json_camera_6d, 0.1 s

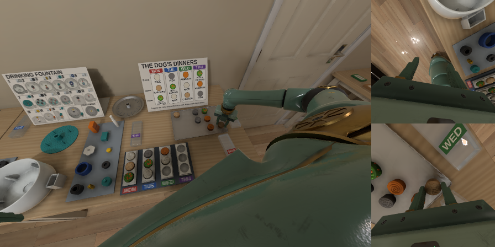R 216 2 742, 1 60 80, 90 35 -27, 39. L -535 316 358, 0 59 80, 55 -67 50, 69. Base. Camera 636, 0 -60 -80
{"right": {"position": [0.216, 0.002, 0.742], "rotation": [0.442, -0.722, 0.533, 0.897, 0.351, -0.269], "gripper": 0.039}, "left": {"position": [-0.535, 0.316, 0.358], "rotation": [-0.834, -0.446, 0.326, 0.553, -0.670, 0.496], "gripper": 0.069}, "base": [0.000, 0.000, 0.000]}

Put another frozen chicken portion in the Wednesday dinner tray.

{"right": {"position": [0.204, -0.006, 0.716], "rotation": [0.418, -0.731, 0.540, 0.908, 0.332, -0.255], "gripper": 0.035}, "left": {"position": [-0.535, 0.316, 0.358], "rotation": [-0.833, -0.446, 0.326, 0.553, -0.670, 0.495], "gripper": 0.069}, "base": [0.000, 0.000, 0.000]}
